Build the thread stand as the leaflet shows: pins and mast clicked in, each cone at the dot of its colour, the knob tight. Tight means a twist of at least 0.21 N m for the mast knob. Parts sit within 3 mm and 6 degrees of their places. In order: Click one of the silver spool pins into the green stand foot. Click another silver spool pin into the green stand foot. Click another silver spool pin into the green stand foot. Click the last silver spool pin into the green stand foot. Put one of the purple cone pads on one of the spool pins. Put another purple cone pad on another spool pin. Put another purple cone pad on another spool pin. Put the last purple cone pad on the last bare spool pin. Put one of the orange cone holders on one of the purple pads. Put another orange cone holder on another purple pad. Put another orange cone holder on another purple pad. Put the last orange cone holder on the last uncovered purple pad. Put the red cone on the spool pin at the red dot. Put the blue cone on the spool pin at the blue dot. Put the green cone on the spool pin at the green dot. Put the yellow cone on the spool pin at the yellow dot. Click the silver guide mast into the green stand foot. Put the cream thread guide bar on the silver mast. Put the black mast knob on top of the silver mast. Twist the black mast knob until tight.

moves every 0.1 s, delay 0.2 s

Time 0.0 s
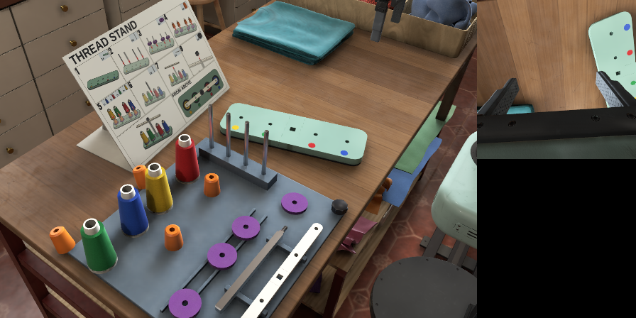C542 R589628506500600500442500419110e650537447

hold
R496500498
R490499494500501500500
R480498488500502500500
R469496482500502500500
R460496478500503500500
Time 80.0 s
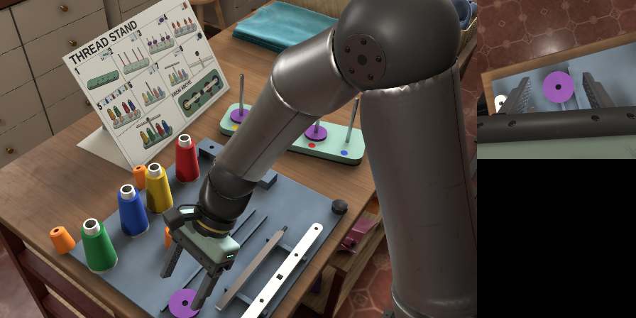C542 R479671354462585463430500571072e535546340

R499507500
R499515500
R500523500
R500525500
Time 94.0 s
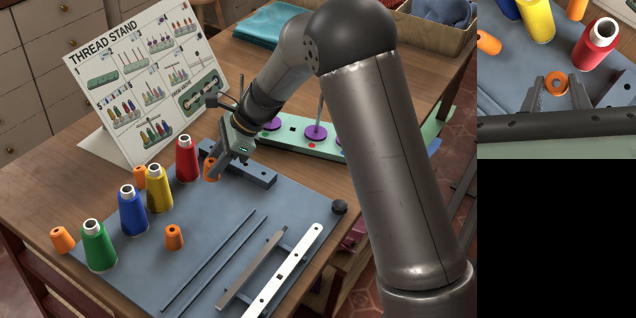C542 R487669427448585492484500599033e532560366

hold
R505496503
R512491506
R524484512
R533479517
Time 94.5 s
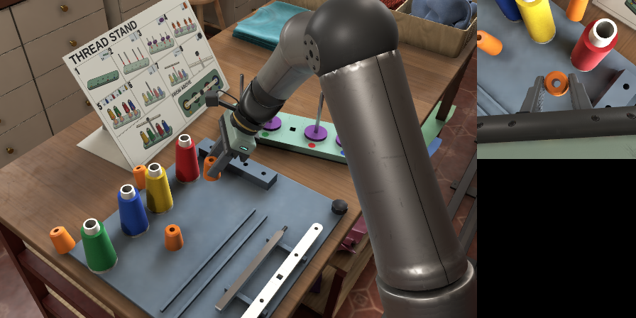C542 R488669427448585492484500599033e533560365

R540476520
R543475521
R544476523
R544478523
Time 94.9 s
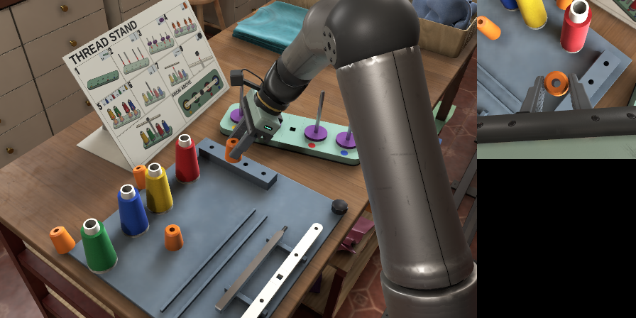C542 R501660434448585492484500599033e538558366

R545481523
R546482523
R547484524
R547485524
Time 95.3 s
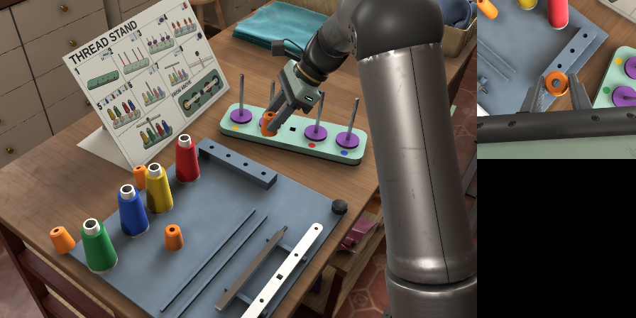C542 R520650445448585492484500599033e546559370

R548487524e517517520
R548490524
R545493523
R541495521
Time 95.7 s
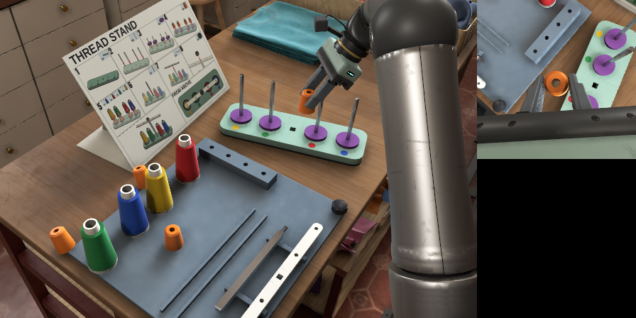C542 R541643456448585491484500599033e554564378

R530497516
R519499510
R508499504500500500500
hold
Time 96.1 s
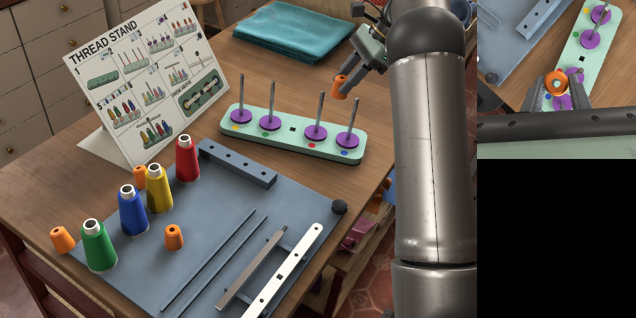C542 R558641465448585491483500599033e562573386

R500500500
hold
hold
hold
R505500500
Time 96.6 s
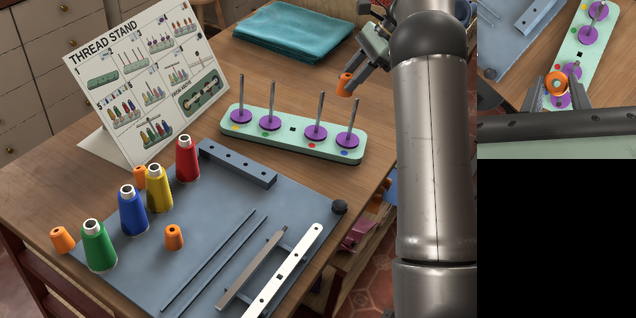C542 R561640466448585491483500599033e564574387

R511501501
R518502502
R520503502
R514505501
R506507501
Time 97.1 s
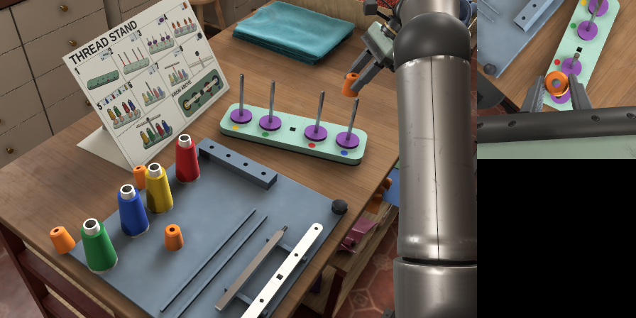C542 R565641467448585491483500599033e566575388

R501509500
R501510500
R500511500
R500514500
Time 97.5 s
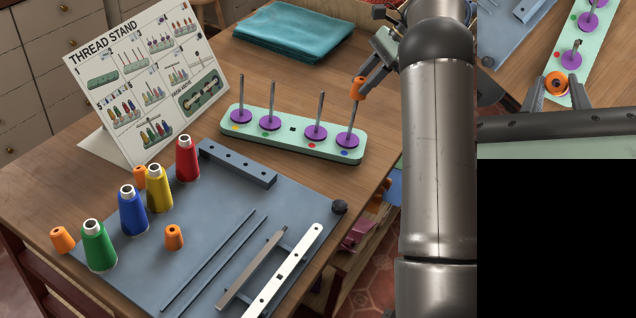C542 R569644467448585491483500599033e568577389

R500518500
R500523501
R500531501
R500538501
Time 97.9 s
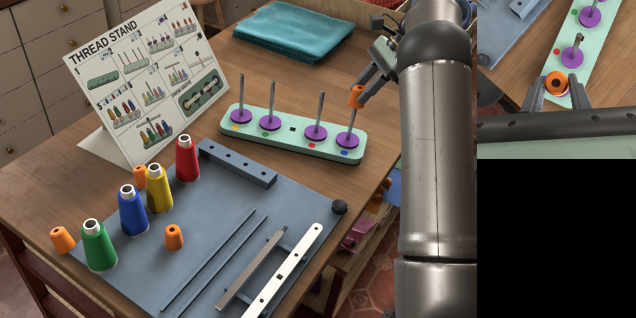C542 R569650467448585491483500599033e568579391

R500538500
R500535500
R501528500
R500521500
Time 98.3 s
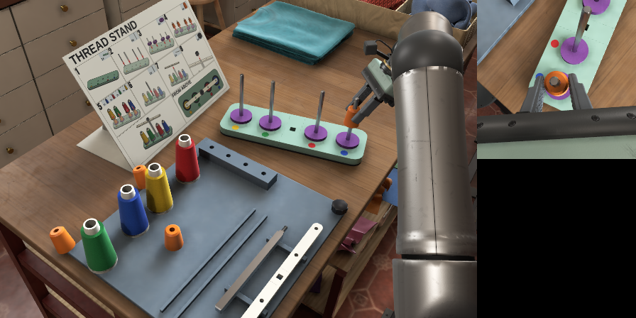C542 R569665468448585491483500599033e568585394

R500513499
R500508500
R500504500
hold
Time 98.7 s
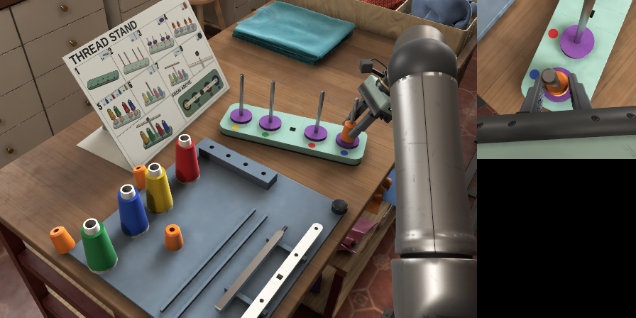C542 R569675468448585491483500599033e569589396

hold
R500501500500500500519
hold
R500500500
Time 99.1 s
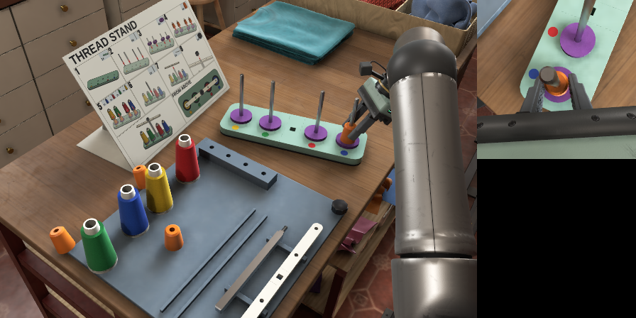C542 R569676468448585491483500599033e569589396

hold
R500496500
R500490500
R498479499
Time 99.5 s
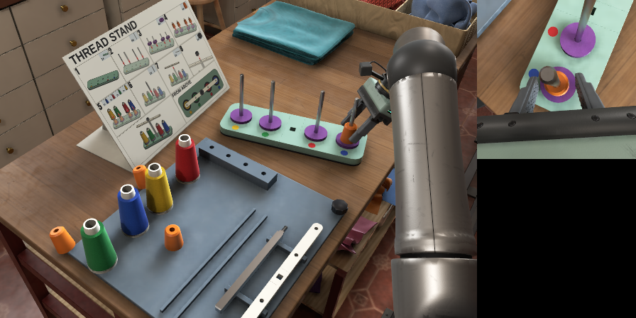C542 R569676468448585491484500599052e569589396

R495465498
R490456496499500499500
R485453493
R479456491499500499500
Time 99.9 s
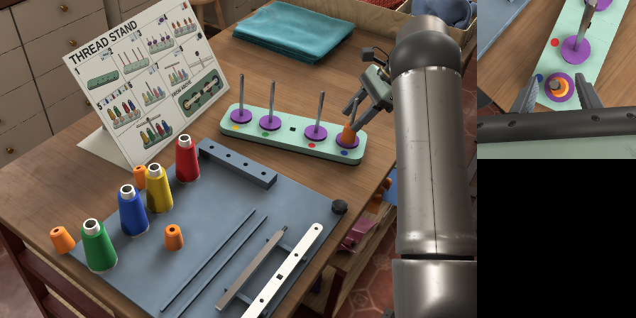C542 R568664467448585491484500599052e568584394

R475462488499500498500
R467473485499499497500e475476481
R460484482499499497500
R454494480499500497500
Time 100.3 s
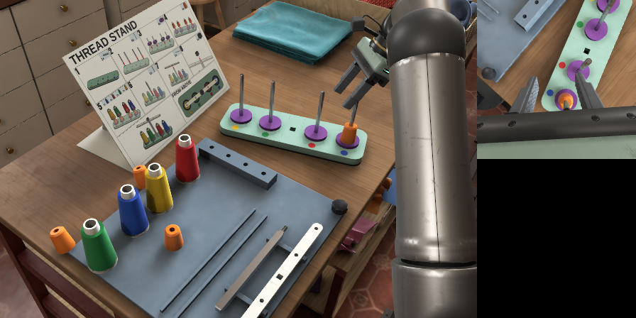C542 R558646462450586490484501599052e562573386

R453500478498500496500
R452502478498499496500
R453503478499499497500
R453503478499500497500
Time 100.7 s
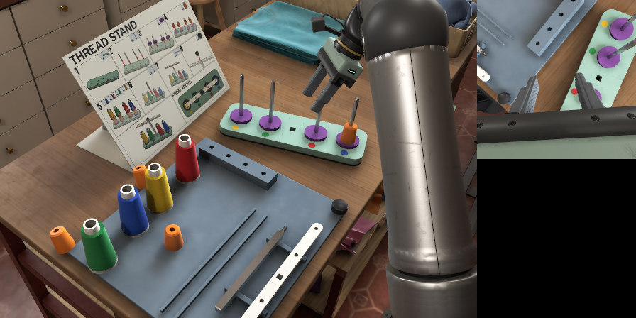C542 R538644453455589488483504598052e551563377

R452503478498500496500
R452504478498500496500
R453504478499500496500
R453503478499499496500
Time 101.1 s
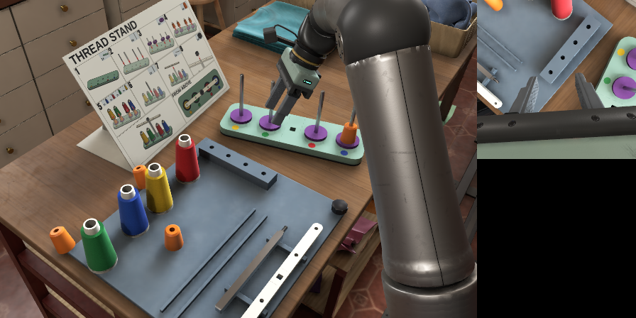C542 R517646442460591487483507598052e541558368

R453503478499499496500
R452504478498500497500
R452503478498500497500
R452503479499500496500
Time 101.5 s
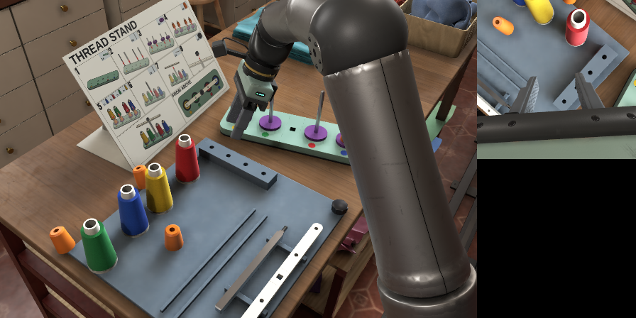C542 R497647432466593485483510598052e533556360

R452503478499500496500
R453504478499499497500
R453504479499499497500
R453504478499500496500
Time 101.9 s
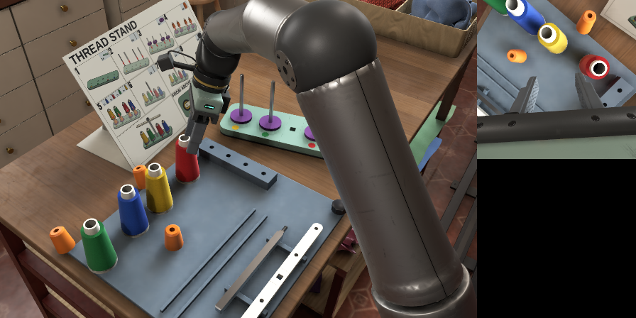C542 R476649422471594483484513598052e524557355

R452504478499500496500
R452505478498500497500
R452507478498500497500
R453510479499500497500
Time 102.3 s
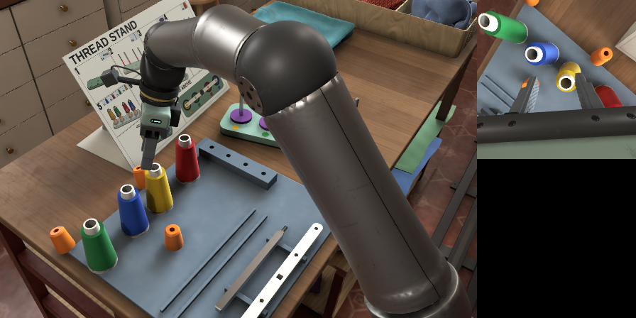C542 R455651412477595481484515598052e514561351

R455515479499500497500
R457520480499499497500
R458524481499499497500
R460525481499500497500
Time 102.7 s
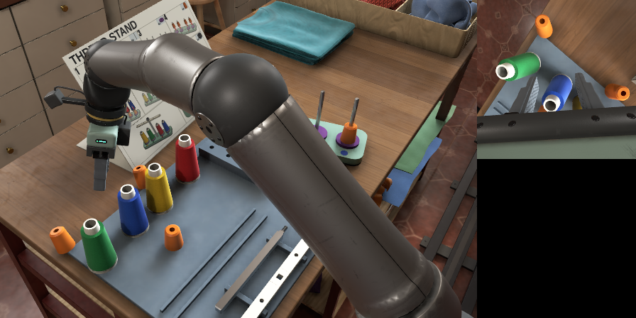C542 R435656402482596479485518597052e503569349

R463525482499500498500
R470521486499500498500
R480514491
R489507495
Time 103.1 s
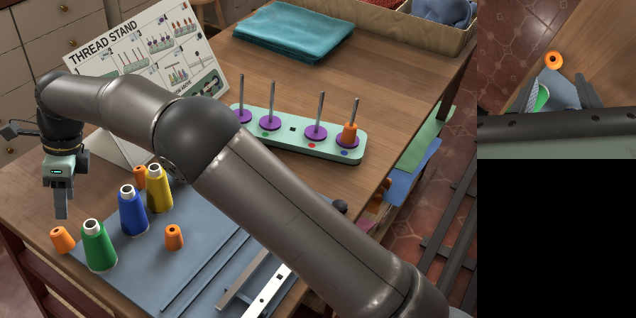C542 R418667394486596478485520597052e491582349

hold
hold
R500500501
hold
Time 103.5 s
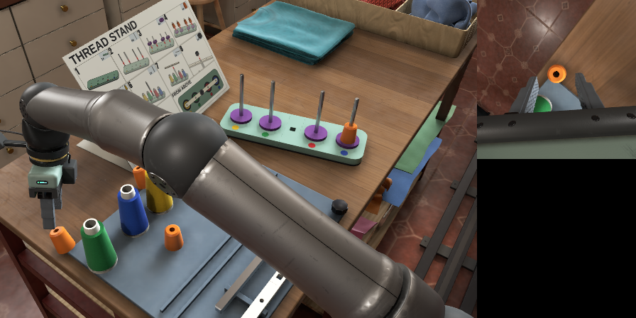C542 R414670392487597477485521597052e488588349

R500503499
R501507498
R501514496
R502522494
R501523494
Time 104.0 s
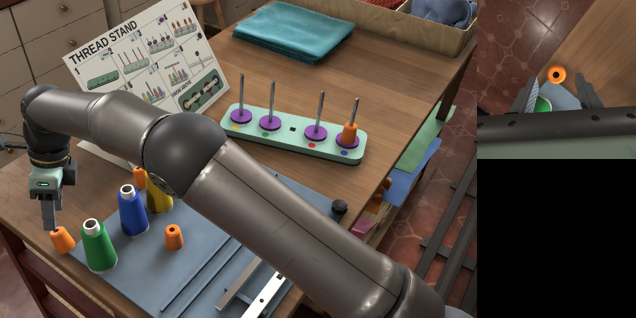C542 R414671391487597477485521597052e488588349

R501519496
R500514497
R500509498
R500505499
